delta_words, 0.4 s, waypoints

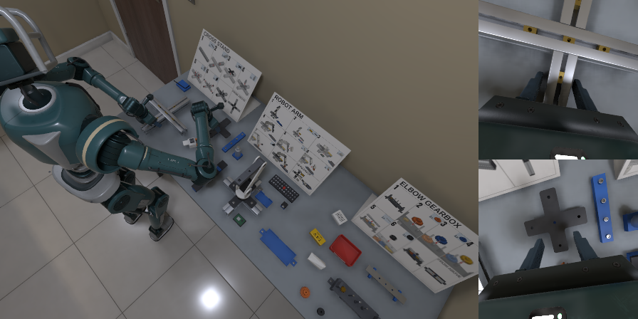R -73 1085 740, 23 94 23, 69 1 -72, 58. L -381 1134 793, 26 93 26, 71 0 -71, 58. Base. Camera 1158, 5 89 45, 100 -5 0

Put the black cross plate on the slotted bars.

R right 1 down 35 away 6 ccw 1 L left 10 up 50 near 3 tipnear 1 cw 3 open 4 B500500500
